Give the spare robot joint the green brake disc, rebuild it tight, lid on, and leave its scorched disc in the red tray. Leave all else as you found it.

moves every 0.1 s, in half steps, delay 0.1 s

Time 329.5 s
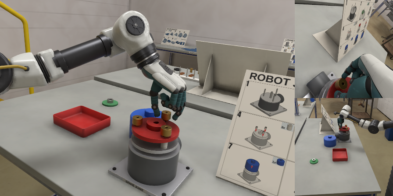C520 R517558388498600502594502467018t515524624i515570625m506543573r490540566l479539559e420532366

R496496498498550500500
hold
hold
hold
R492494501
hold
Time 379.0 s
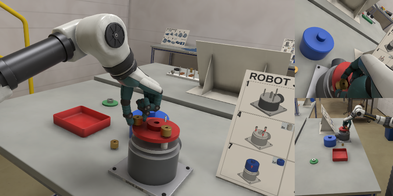C520 R498559380500600500578500562011t515528624i515565625m506543574r490540566l478539559e417532317

Rt501514496i502488496r500500497
Rm500500497l501500497
Rt501514496i501489497m500500497r500500497
Rm500500497r500500497l501500497
R498496500500498500500m500500497
R498496498500470500500m500500497r500500497l500500498
R498496498500438500500m500500497l500500498
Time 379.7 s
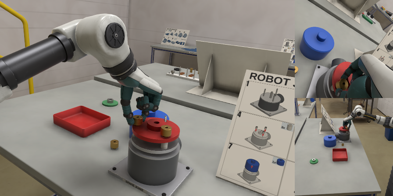C520 R498559380500600500578500562010t515529624i515563625m506544568r490540561l480539555e417532317

R498496498500418500500
R498496500500414500500i502488496m500500497r500501498l500501498
R496496500500416500500
R496496500500428500500
R496496500500438498500t498512497m500501499r500501499l500501499
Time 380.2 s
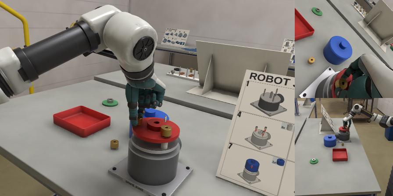C520 R498559379500600500527500596008t517531624i515564625m506544564r490540558l479540552e422529328

R496496500500446498500
R494496501498456500500
R494496501498476500500r499501499l500501499
hold
hold
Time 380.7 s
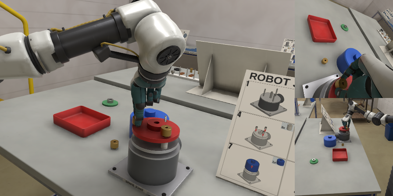C520 R497559379500600500486500599009t516530624i515563624m506545563r490541557l478541551e427520347

Rt498510497i501492498r500501500
Rt499503499i500497499
Rt500499500i500501500r500499500
Rt500497500i500503500r500499500
Rt500496500i500504500
hold
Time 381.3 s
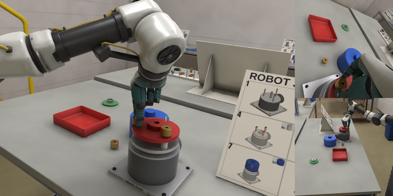C520 R498559380500600500486500599013t516528624i515565625m506545563r490541556l478542551e427520347

Rt500497500i500501500m500500502r500500502l500499501
Rt499498500i500501500m500499506r500499504l500498504
Ri500501501l501497504
Ri500502501m500500506r500499506l501499505
R494496499500504500500m500501504
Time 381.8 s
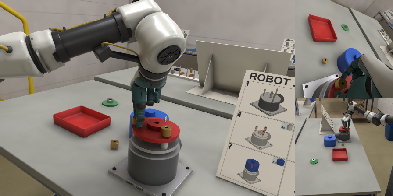C520 R498559380500600500486500599017t516524624i515569625m507544568r490540560l478539554e427520347

R494496499500520500500m500501503r500500504l501499503
R494496499500538500500m500500502r500500502l500500502
R494498499500550500500m500500502r500500502l500500502
R494496499502556500500
R494496501502568500500m500500502l500500501
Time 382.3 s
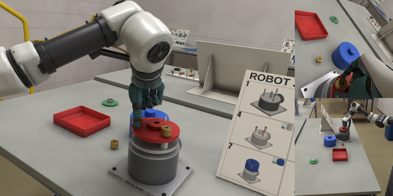C520 R498559379500600499512501599018t516524624i515570626m507544573r490540565l479539559e424527336

R496496500500580500500
R496496502502586500500
R496496502502588500500
R496496502502570500500
R496496502502538500500
